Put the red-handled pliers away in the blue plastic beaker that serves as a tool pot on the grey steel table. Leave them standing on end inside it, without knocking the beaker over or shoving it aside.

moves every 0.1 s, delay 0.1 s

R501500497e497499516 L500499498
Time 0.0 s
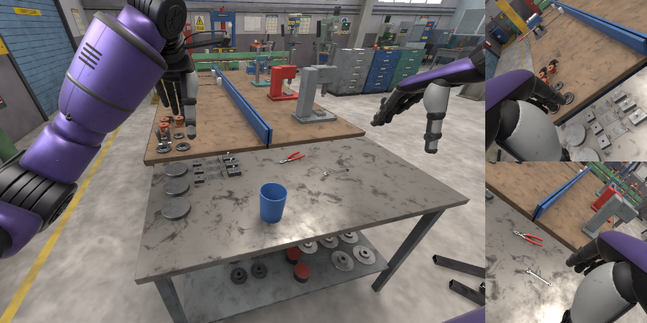C534 R631574399500600500476500597168t526482716i537682718m507683719r478684713l451681680e703517259 L454569411500600500525500403168t526518716i537318718m507317719r478316713l451319680e392572319

Ri499500500m500497500
Ri496500500m500466497r500482502l500496502
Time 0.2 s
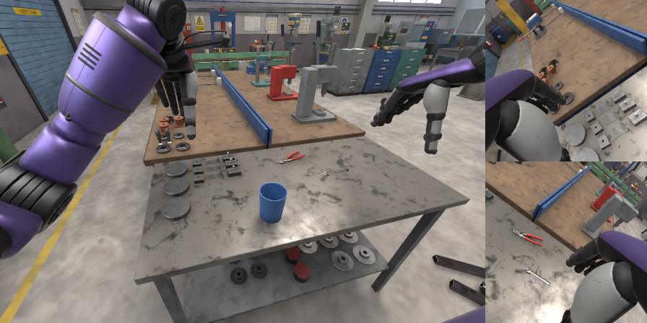C534 R631574399500600500476500597168t526482716i537682718m507683719r478684713l451681680e703517259 L454569411500600500525500403168t526518716i537318718m507317719r478316713l451319680e391573319

R501499497i493500499m501423474r501428488l503461511
Ri492500499m503405433r503397448l510407492
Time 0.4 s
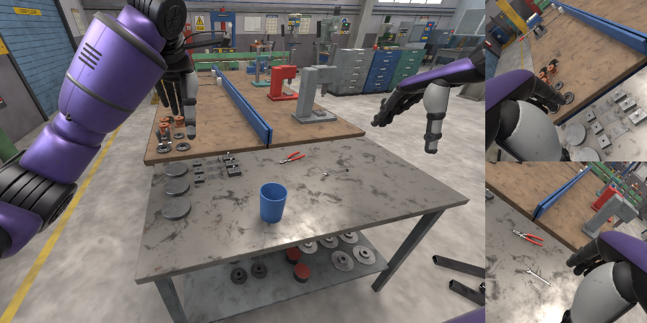C534 R631574399500600500476500597155t526482716i533682718m507644714r478657714l452670685e703516259 L454569411500600500525500403168t526518716i537318718m507317719r478316713l451319680e391573319

Ri494500499m503432425r504412407l513394444
Rm503472446r503460420l509432421
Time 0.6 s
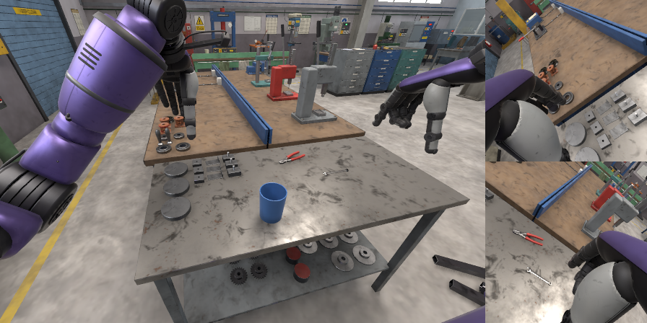C534 R631574399500600499476501597124t526481716i528682717m509582657r481577660l460586671e703516259 L454569411500600500525500403168t526518716i537318718m507317719r478316713l451319680e391573319

Rm501494479r502493457l502481437
Rm501498489l500501476
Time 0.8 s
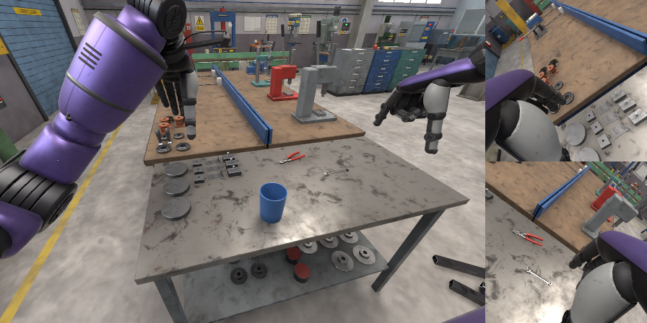C534 R631574399500600500476500597122t526481716i527682717m511576638r482570619l462566615e703516259 L454569411500600500525500403168t526518716i537318718m507317719r478316713l451319680e391572319

Rm500500493r501500496l500503492
Rr500500498l501501495
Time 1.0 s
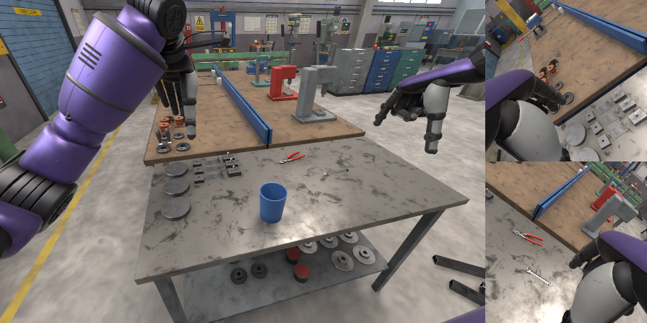C534 R631574399500600500476500597121t526481716i527682717m511576633r483570618l462567609e703516259 L454569411500600500525500403168t526518716i537318718m507317719r478316713l451319680e391573319

R499499499t500505501i499486502
R493502503500499500500t500512501i499480502m500500499e498512530
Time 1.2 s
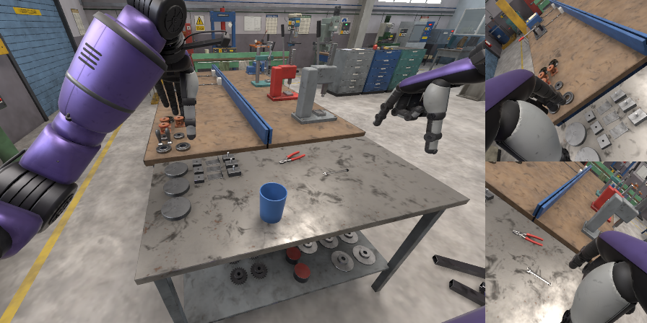C534 R631574399500600500476500597121t526481716i527681717m511576631r483570616l462568606e703516259 L454569411500600500525500403168t526518716i537318718m507317719r478316713l451319680e391573319

R489505508500498500500t500512501i500482501e499519536
R487507511t500513500i500487500e496512536
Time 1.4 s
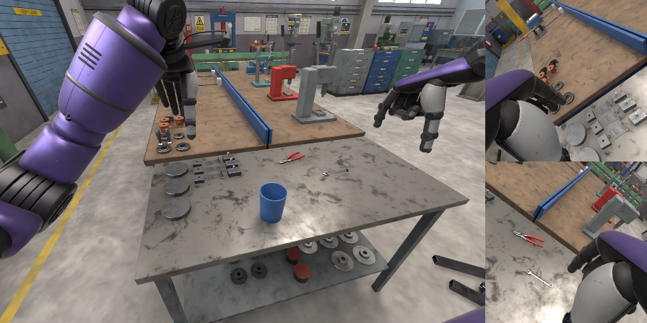C534 R629574401500600499475500597105t527490718i526665719m511576630r483570616l462568605e703518262 L454568411500600500525500403168t526518716i537318718m507317719r478316713l451319680e392572319

R486506511501498500500t500513500i500487500e492499532
R483506511501498501500t500513500i500486500e488487529
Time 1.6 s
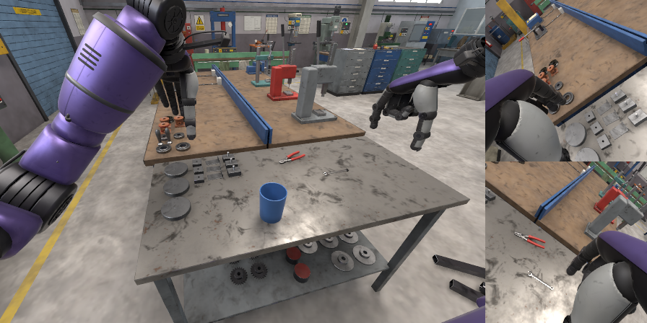C534 R625576404501600498473502596090t527500717i526656719m511576630r483570616l462568605e702521270 L454569411500600500525500403168t526518716i537318718m507317719r478316713l451319680e391573319

R481507514502498501500t500513500i500487500
R480508516503498502500t500513500i500487500
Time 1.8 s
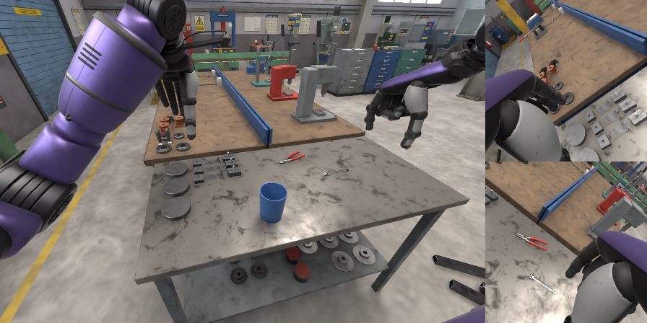C534 R621578408501600497472503596077t527508717i526646719m511576630r483570616l462568605e699517274 L454568411500600500525500403168t526518716i537318718m507317719r478316713l451319680e391573319

R480508516503498502500t500512500i500487500
R480508515503498502500t500511500i500488499
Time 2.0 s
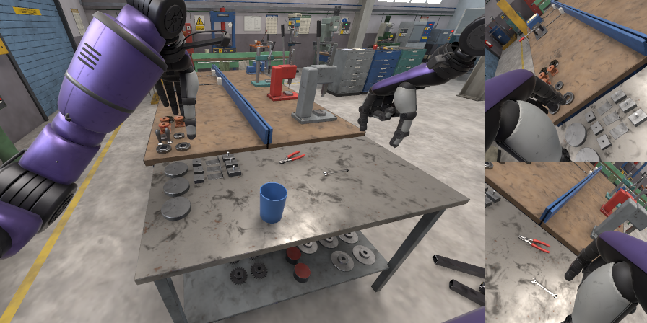C534 R618579411501600497470503595068t527514717i526640719m511576630r483570616l462568605e698514276 L454569411500600500525500403168t526518716i537318718m507317719r478316713l451319680e391572319

R476510518504497503500t500511500i500488492
R473512521504497503500t500511500i501488485
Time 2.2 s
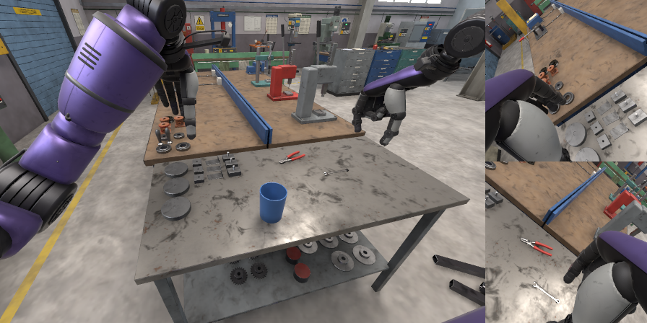C534 R612582416502600497468504595055t527522717i526630717m511576630r483570616l462568605e693507283 L454568411500600500525500403168t526518716i537318718m507317719r478316713l451319680e391572319

R472514523504498503500t499510500i502488481
R469515525504497502500t500510494i502490487
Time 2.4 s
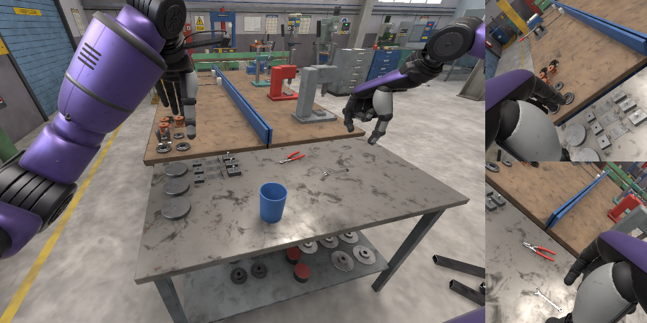C534 R607584420502600496466504594046t527528717i527623707m511576630r483570616l462568605e690504286 L454568411500600500525500403168t526518716i537318718m507317719r478316713l451319680e391573319

R467517527505497502500t500510488i501497494
R464519530505497502500t502510484i501498499
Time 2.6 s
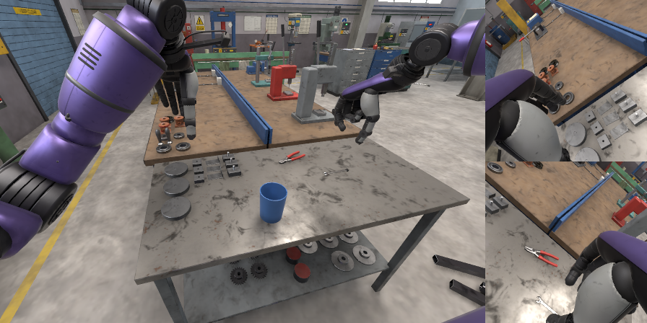C534 R601588426502600496463505593036t527535715i529617699m511576630r483570616l462568605e684500293 L454568411500600500525500403168t526518716i537318718m507317719r478316713l451319680e391573319

R462524532506497502500t501510483i500498499
R460527534506496501500t501509493i500498499
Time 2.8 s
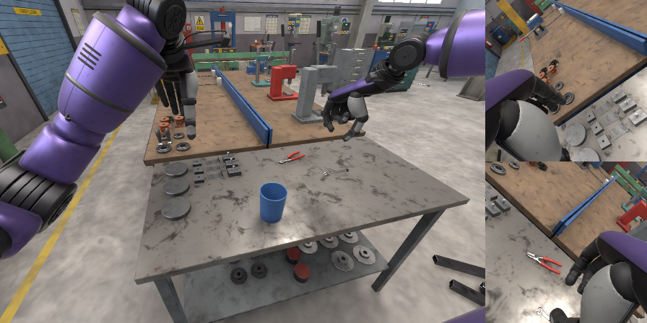C534 R593593433503600496461505592029t528542704i529617698m511576630r483570616l462568605e678496301 L454568411500600500525500403168t526518716i537318718m507317719r478316713l451319680e391573319

R458531535507496500500t500505503i501493498m500500497r500501497l501501497
R457533535508496499500t500496505i500499500m500500501r500501500l501500500
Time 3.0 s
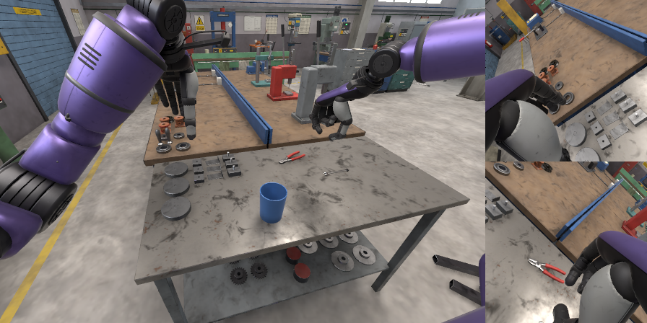C534 R584599440504600497458505590023t528547698i529616697m511576630r483570616l463568605e669494310 L454568411500600500525500403168t526518716i537318718m507317719r478316713l451319680e391573319

R458536533508496499500t501500496m500500501r500500501
R459539532508495498500t501502493
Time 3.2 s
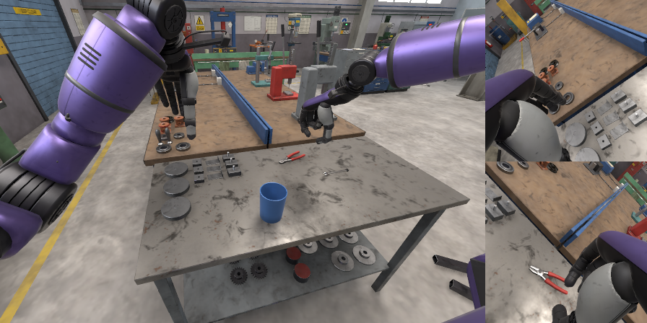C534 R575607448507600499454504589024t528544703i530613697m511576629r483571615l463568604e659494320 L454568411500600500525500403168t526518716i537318718m507317719r478316713l451319680e391573319

R462543530508495498500t501505494
R465545528508495499500
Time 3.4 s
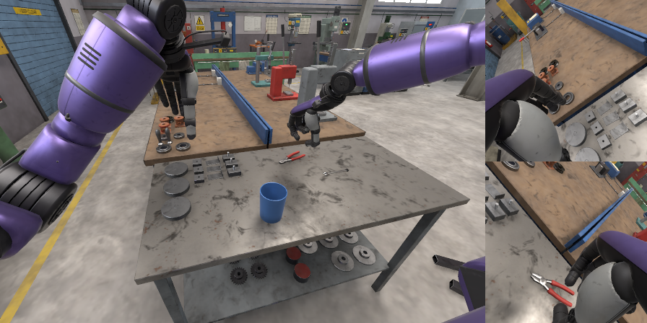C534 R567616455510599501451504587022t529547696i529615698m511576630r483570616l463568605e649495330 L454568411500600500525500403168t526518716i537318718m507317719r478316713l451319680e391573319

R471546524507495499500
R477544519507495499500t500501500
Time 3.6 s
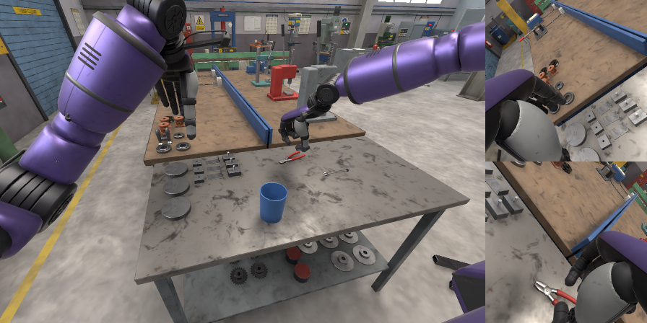C534 R559628462513599503447504585020t529549695i529615698m511576630r483570616l463568605e637502341 L454569411500600500525500403168t526518716i537318718m507317719r478316713l451319680e391573319

R484539513506496501500e478535527
R491530507505497502500e489535521
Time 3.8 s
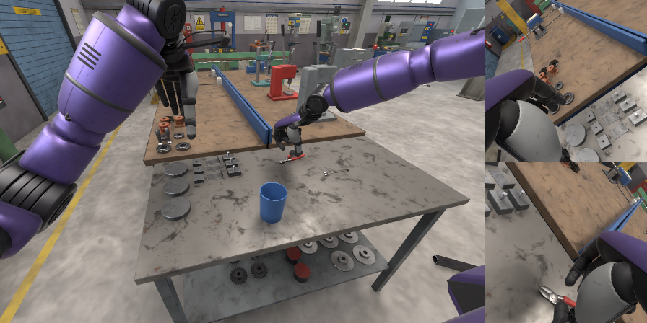C534 R555635465514599505444504583020t529549695i529615698m511576630r483570616l463568605e633504344 L454568411500600500525500403168t526518716i537318718m507317719r478316713l451319680e391573319

R497516503i500499500e493525514
Re494515509
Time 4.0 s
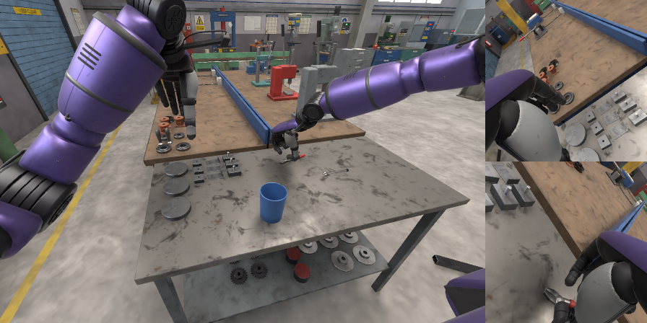C534 R554642467514599506443503582020t529550695i529615698m511576630r483570616l463568605e632510347 L454569411500600500525500403168t526518716i537318718m507317719r478316713l451319680e391573318

hold
hold
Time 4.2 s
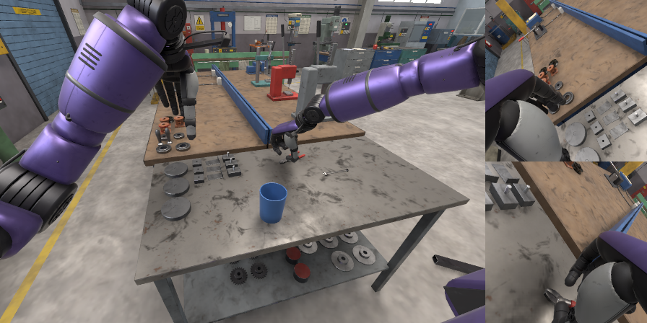C534 R554642468512599508443500582020t529550695i529615698m511576630r483570616l463568605e633510347 L454569411500600500525500403168t526518716i537318718m507317719r478316713l451319680e392573319

R501500498501500500500
hold
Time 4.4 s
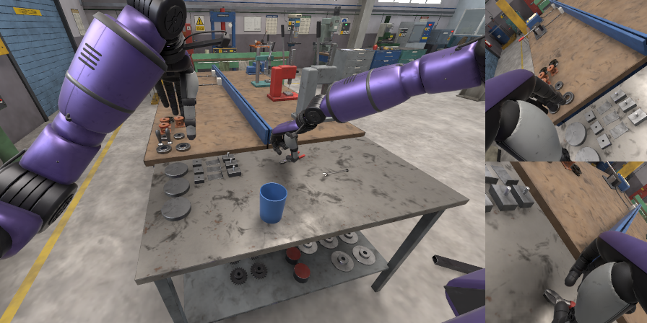C534 R554642468512599509443500582020t529550695i529615698m511576630r483570616l463568605e632510347 L454569411500600500525500403168t526518716i537318718m507317719r478316713l451319680e391573319

R499500498
R499501498
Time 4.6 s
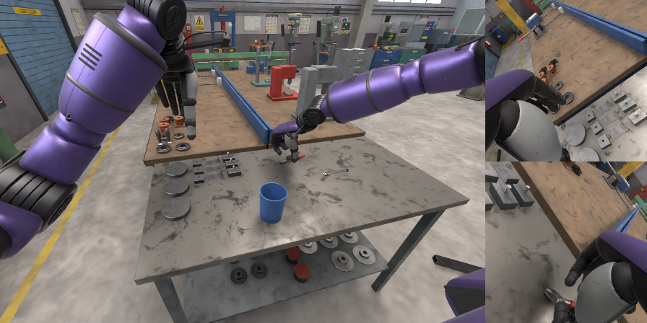C534 R554642467512599509443500582020t529550695i529615698m511576630r483570616l463568605e633510347 L454569411500600500525500403168t526518716i537318718m507317719r478316713l451319680e391573319

R500504498
R500506498
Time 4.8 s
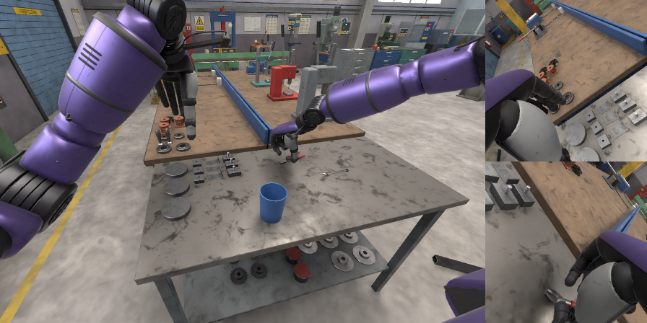C534 R554643468512599509443500582020t529550695i529615698m511576630r483570616l463568605e632510348 L454569411500600500525500403168t526518716i537318718m507317719r478316713l451319680e391573319

R500506498
R500504498
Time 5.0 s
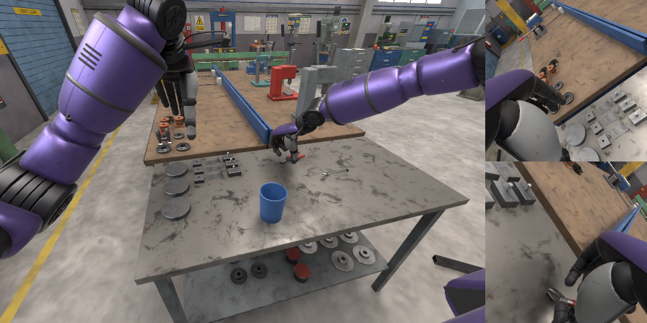C534 R554645467512599509443500582020t529550695i529615698m511576630r483570616l463568605e632511348 L454569411500600500525500403168t526518716i537318718m507317719r478316713l451319680e391573319

R500503498
R500504498
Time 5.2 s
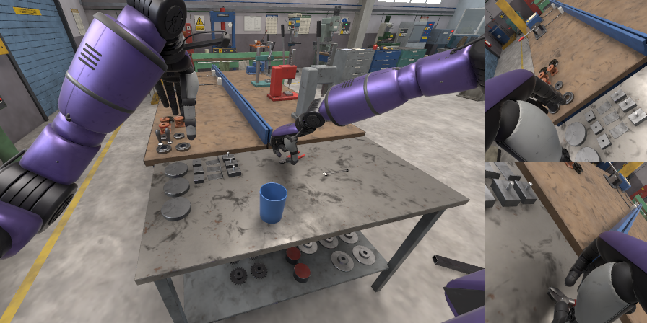C534 R554646468512599509443500582020t529550695i529615698m511576630r483570616l463568605e632511348 L454569411500600500525500403168t526518716i537318718m507317719r478316713l451319680e391573319

R500505498
R500505498
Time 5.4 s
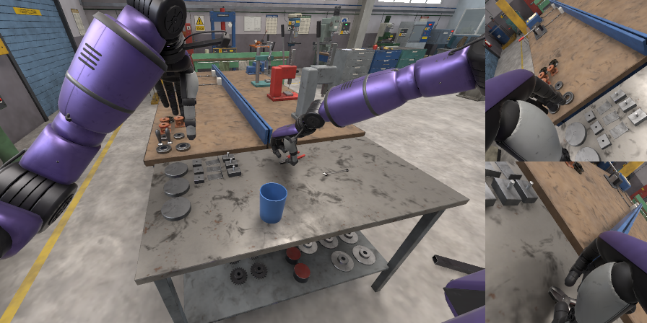C534 R554647468512599509443500582020t529550695i529615698m511576630r483570616l463568605e631512349 L454569411500600500525500403168t526518716i537318718m507317719r478316713l451319680e391573319

R500504498
R500504498
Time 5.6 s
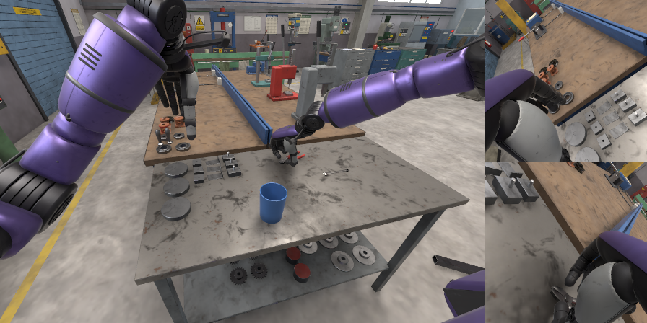C534 R554648468512599509443500582020t529550695i529615698m511576630r483570616l463568605e631512349 L454569411500600500525500403168t526518716i537318718m507317719r478316713l451319680e391573319

R500503498
hold
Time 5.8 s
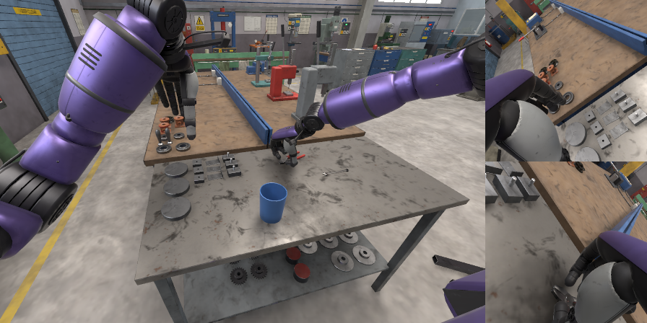C534 R553649468512599509443500582020t529550695i529615698m511576630r483570616l463568605e631513349 L454569411500600500525500403168t526518716i537318718m507317719r478316713l451319680e391573319

hold
hold
hold
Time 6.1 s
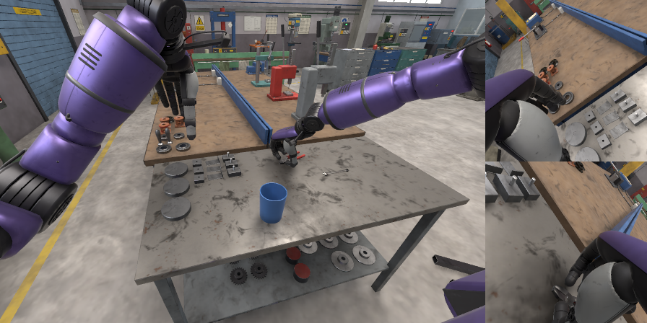C534 R553650468512599509443500582020t529550695i529615698m511576630r483570616l463568605e630513349 L454569411500600500525500403168t526518716i537318718m507317719r478316713l451319680e391573319

hold
R500498497
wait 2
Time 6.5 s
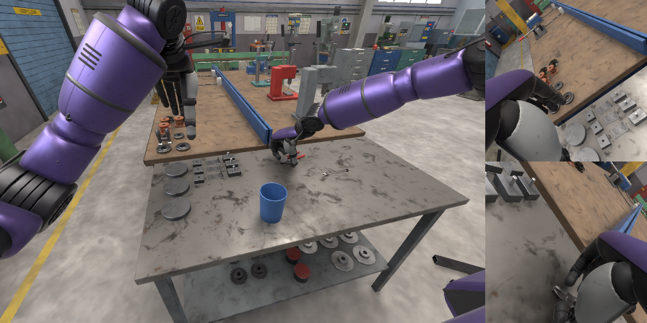C534 R553650467512599509443500582020t529550695i529615698m511576630r483570616l463568605e630513349 L454569411500600500525500403168t526518716i537318718m507317719r478316713l451319680e391573319

hold
hold
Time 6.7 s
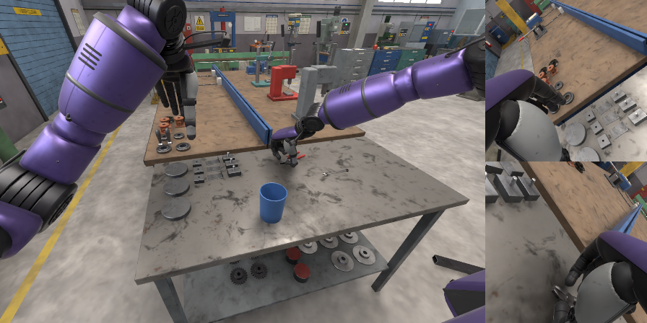C534 R554649467512599509443500582020t529550695i529615698m511576630r483570616l463568605e630512349 L454569411500600500525500403168t526518716i537318718m507317719r478316713l451319680e391573319

R500501498t500505500i500495500
R500502498
Ri500495500
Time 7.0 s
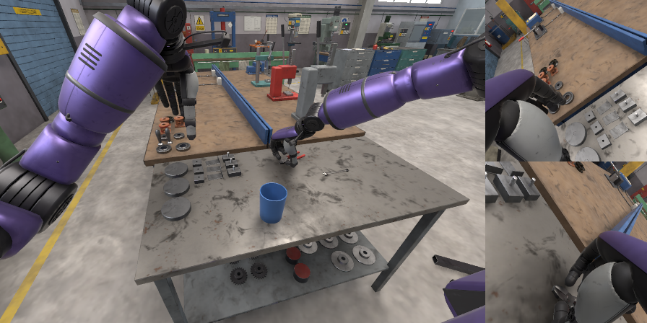C534 R553650467512599509443500582016t529552696i529613698m511576630r483570616l463568605e630513349 L454569411500600500525500403168t526518716i537318718m507317719r478316713l451319680e391573319

R501501497t500503500i500495500
hold
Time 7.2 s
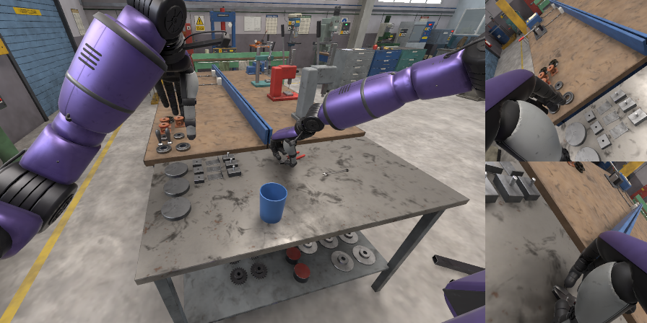C534 R553650468512599509443499582013t529554696i530611698m511576630r483570616l463568605e630513349 L454569411500600500525500403168t526518716i537318718m507317719r478316713l451319680e391573319

Rt500502500i500495500
Rt500498500i500495500
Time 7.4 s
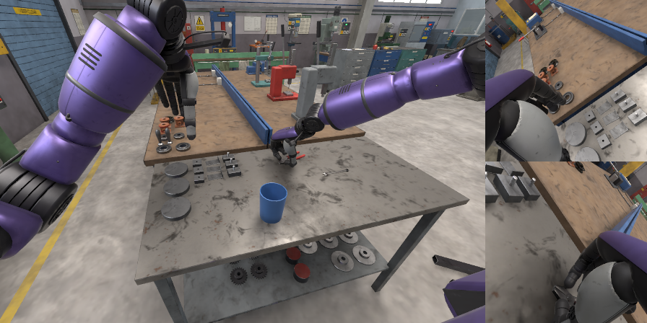C534 R553650468512599509443499582011t529555696i530609698m511576629r483570616l463568605e630513349 L454569411500600500525500403168t526518716i537318718m507317719r478316713l451319680e391573319

hold
R501501498500500499500i501495500
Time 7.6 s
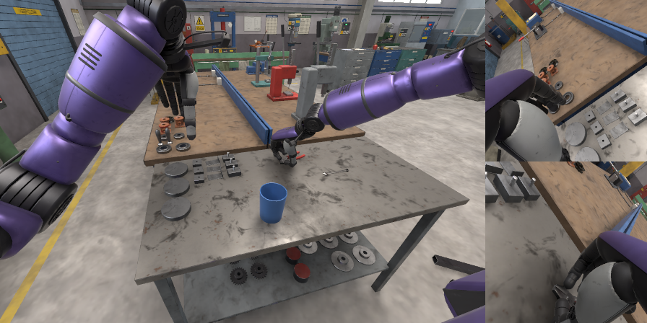C534 R553650468512599509443499582009t529556696i530607698m511576629r483570616l463568605e630513349 L454569411500600500525500403168t526518716i537318718m507317719r478316713l451319680e391573319

Ri500495500
Ri500495500
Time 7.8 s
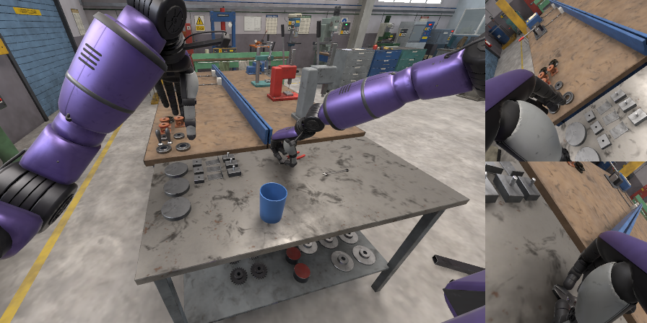C534 R553650468512599509443500582010t529553696i531604698m511576629r483570616l463568605e630513349 L454569411500600500525500403168t526518716i537318718m507317719r478316713l451319680e391573319

R501501497t500504499i500499499r500500499l500500499
Rt501510498i501493497m500501496r500501496l500501496
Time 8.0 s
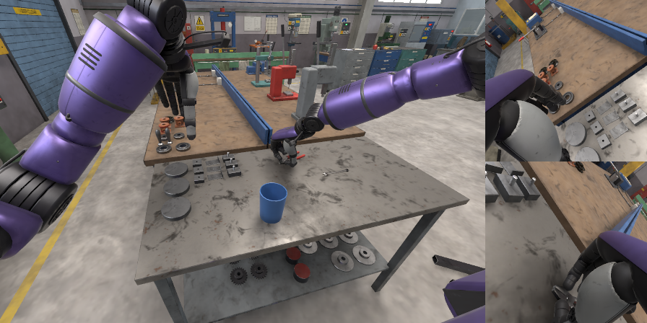C534 R553650468513599509443500582009t529553696i531602698m511576629r483570616l463568605e630513349 L454569411500600500525500403168t526518716i537318718m507317719r478316713l451319680e391573319

Rt502517495i503487493m500499494r500500495l501500495
Rt502520493i503482491m500499494r500500495l501501495
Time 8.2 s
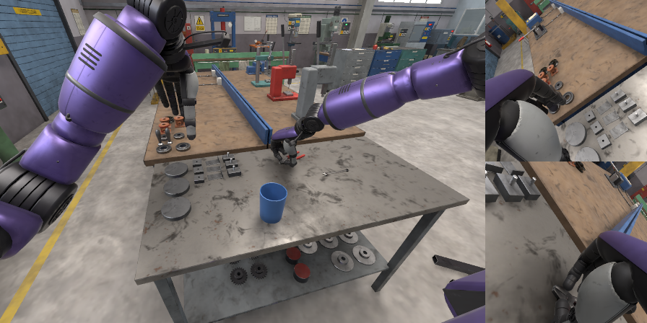C534 R554650468513599509443500582007t529556695i531602697m511576629r483570615l463568603e630513349 L454569411500600500525500403168t526518716i537318718m507317719r478316713l451319680e391573319

Rm500500494r500500495l501501496
Rt502519493i503482491m500500494r499501495l501501496
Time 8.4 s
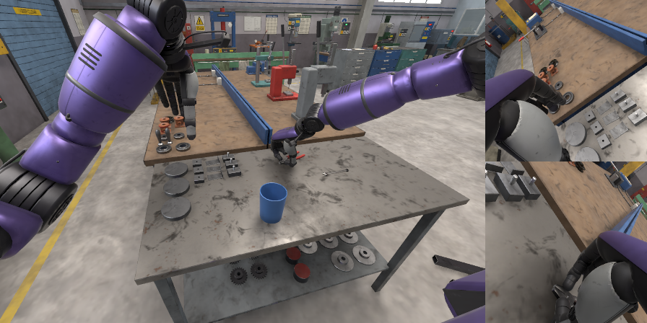C534 R554650467513599509443500582004t529558695i531601697m511575623r483570610l463569599e630513349 L454569411500600500525500403168t526518716i537318718m507317719r478316713l451319680e391573319

Rm500500495r499501495l501501496
R500493498499500502500m500500495r499501495l501501496
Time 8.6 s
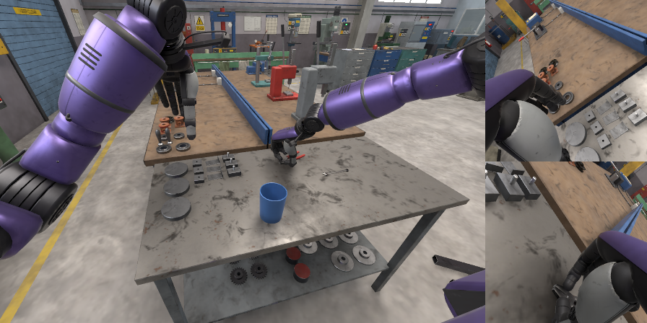C534 R554650467513599509443500582004t529558695i531601697m511576619r483571607l463570597e630513349 L454569411500600500525500403168t526518716i537318718m507317719r478316713l451319680e391573319

R500481500496501506500m500500495r500501495l500501496
R500467501494503511500m500500495r500501495l500501496
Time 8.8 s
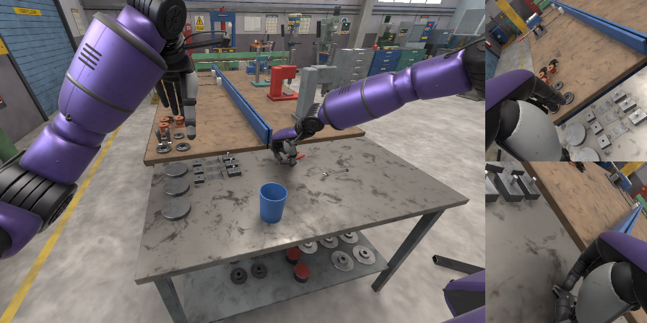C534 R554649467511599507443500582004t529559695i531601697m511576616r483571604l463571594e634514348 L454569411500600500525500403168t526518716i537318718m507317719r478316713l451319680e392573319

R501454502493505514500m500501496r500501496l500501496
R500444501494508516500m500502497r499502497l500501497
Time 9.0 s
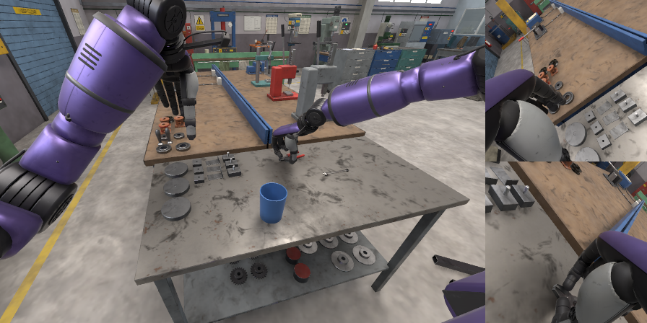C534 R553642467503600502445500584004t529559695i531601697m511576613r483571601l462571592e640517346 L454569411500600500525500403168t526518716i537318718m507317719r478316713l451319680e391573319

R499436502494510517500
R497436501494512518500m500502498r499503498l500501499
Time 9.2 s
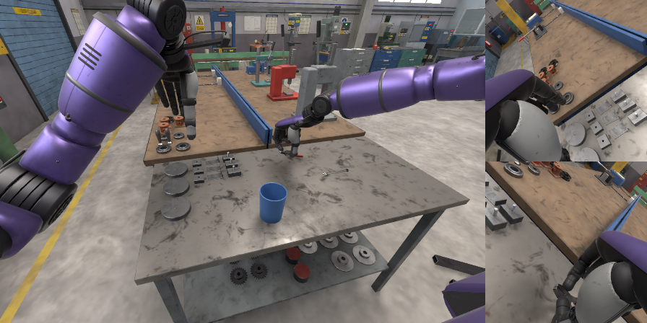C534 R552630467491600498451497587004t529559695i531601697m511577611r483572599l462572590e646518343 L454569411500600500525500403168t526518716i537318718m507317719r478316713l451319680e391573319

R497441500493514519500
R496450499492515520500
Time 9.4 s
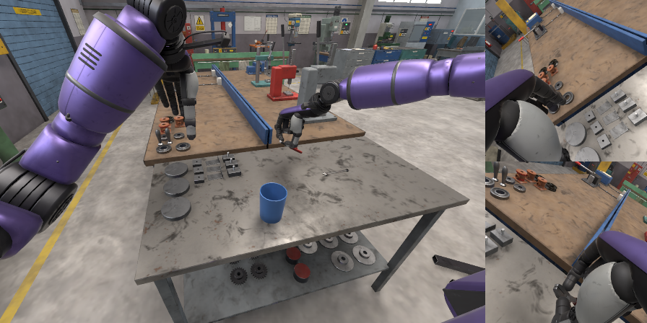C534 R551620468481598496457495590005t529559695i531601697m511578611r482573599l461572589e649517341 L454569411500600500525500403168t526518716i537318718m507317719r478316713l451319680e391573319

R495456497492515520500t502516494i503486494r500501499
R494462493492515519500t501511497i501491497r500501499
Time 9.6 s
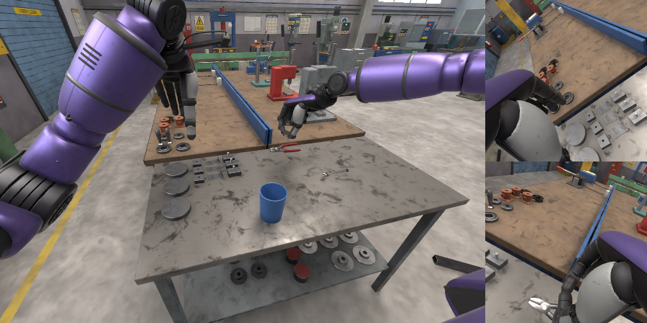C534 R549609468466594494469495595000t530569691i533590691m511579610r482574598l461573589e653516338 L454569411500600500525500403168t526518716i537318718m507317719r478316713l451319680e391573319

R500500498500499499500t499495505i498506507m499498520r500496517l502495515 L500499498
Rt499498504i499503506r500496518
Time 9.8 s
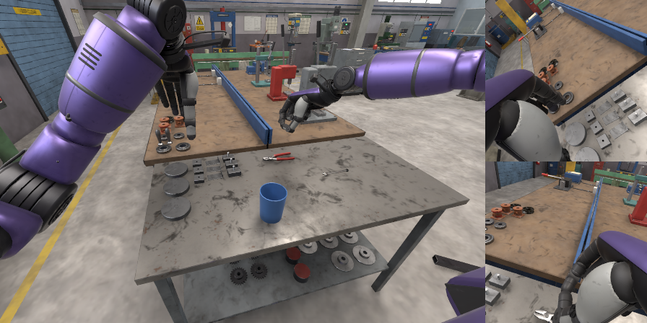C534 R547600467451587494481496598000t530570692i533590693m511578610r482575598l461573589e656515336 L454569411500600500525500403168t526518716i537318718m507317719r478316713l451319680e391573319

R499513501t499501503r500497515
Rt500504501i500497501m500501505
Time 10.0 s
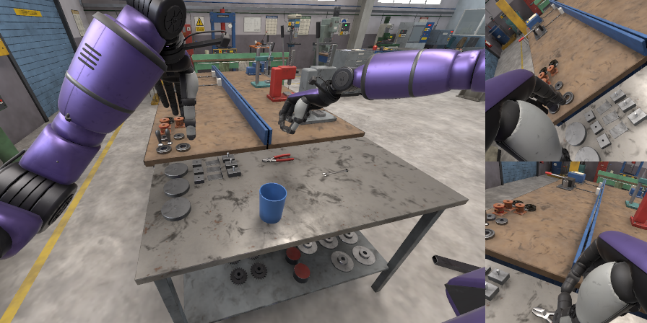C534 R547605467460591493474496596000t529567695i532594697m511575625r482570611l463568601e655516338 L454568411500600500525500403168t526519716i537318718m507317719r478316713l451319680e391573319

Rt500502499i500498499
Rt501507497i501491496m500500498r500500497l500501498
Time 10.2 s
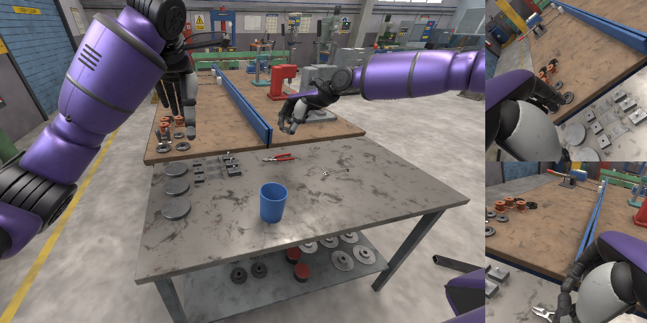C534 R548605467460591492473496596000t529570696i532594699m511576629r483570616l463568604e655517337 L454569410500600500525499403168t526519716i537318718m507317719r478316713l451319680e391573319

R494508500501501497500t501503497i501496496m500500498r500500498
R488520501502500493500t500492500i499508499m499500500r500500499l501500500
